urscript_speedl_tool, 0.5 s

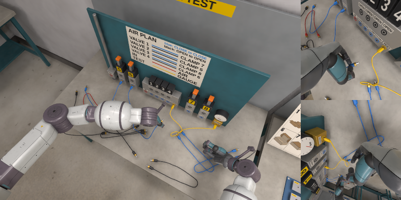R 254 1018 275, -75 4 66, 4 100 -1, 9, tips 24 37 133, 26 79 136, 9 55 93. L 22 1070 404, 52 84 -15, 64 -50 -59, 0, tips 25 -44 133, 27 -71 136, 9 -56 79. Base. Camera 1949, -3 88 47, 100 3 0

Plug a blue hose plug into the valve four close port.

speedl(in_tool([0.000, 0.000, 0.000, 0.00, 0.00, 0.00]), a=5) # right
rq_move(236) # right
set_thumb([0.000, 0.000, 0.000]) # right
set_index([0.000, 0.000, 0.000]) # right
set_middle([0.000, 0.000, 0.000]) # right
speedl(in_tool([0.114, -0.052, 0.004, -0.22, 0.18, -0.37]), a=5) # left
rq_move(254) # left
set_thumb([0.002, -0.006, -0.004]) # left
set_index([0.002, 0.006, -0.004]) # left
set_middle([0.000, 0.000, 0.000]) # left
set_base([0.000, 0.000, 0.000])
